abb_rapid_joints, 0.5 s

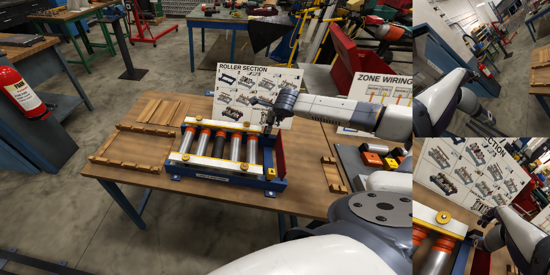R joints 49 83 -65 104 43 -64 80, 503 -538 135, 1 -2 -100, 70 -71 2, 34, tips 15 22 124, 23 71 125, 6 71 125, -10 41 66, -21 39 60. L joints 115 97 -74 129 80 -71 34, 441 395 485, 42 0 -91, -91 0 -42, 96, tips 15 12 123, 21 -106 124, 4 -106 125, -13 -107 122, -28 -104 102. Torso joints 792. Base. Camera 121 -37 654, 61 -31 -72, -45 -89 0
T_ROB_R: MoveAbsJ [48.8,83.1,-64.9,103.7,42.6,-64.1,79.8], vmax, fine, tool0;
T_ROB_R: g_MoveTo 33.9;
T_ROB_R: Set_thumb [14.9,22.4,124.3];
T_ROB_R: Set_index [23.3,71.3,125.3];
T_ROB_R: Set_middle [5.9,71.3,125.2];
T_ROB_R: Set_ring [-10.1,40.6,65.9];
T_ROB_R: Set_little [-21.4,38.8,59.8];
T_ROB_L: MoveAbsJ [114.6,97.0,-73.8,129.0,79.9,-71.0,34.3], vmax, fine, tool0;
T_ROB_L: g_MoveTo 96.0;
T_ROB_L: Set_thumb [15.0,12.0,123.1];
T_ROB_L: Set_index [21.1,-105.7,124.2];
T_ROB_L: Set_middle [4.0,-106.2,125.3];
T_ROB_L: Set_ring [-12.6,-106.9,121.5];
T_ROB_L: Set_little [-28.2,-104.4,102.2];
Set_torso [791.7];
Set_base [0.0,0.0,0.0];

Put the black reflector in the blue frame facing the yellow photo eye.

T_ROB_R: MoveAbsJ [53.7,88.5,-59.3,110.3,50.3,-71.8,74.1], vmax, fine, tool0;
T_ROB_R: g_MoveTo 58.2;
T_ROB_R: Set_thumb [14.8,12.3,124.3];
T_ROB_R: Set_index [23.3,81.6,125.3];
T_ROB_R: Set_middle [6.0,81.7,125.2];
T_ROB_R: Set_ring [-10.1,40.6,66.0];
T_ROB_R: Set_little [-21.6,39.0,59.4];
T_ROB_L: MoveAbsJ [114.6,97.1,-73.7,129.1,80.0,-71.0,34.3], vmax, fine, tool0;
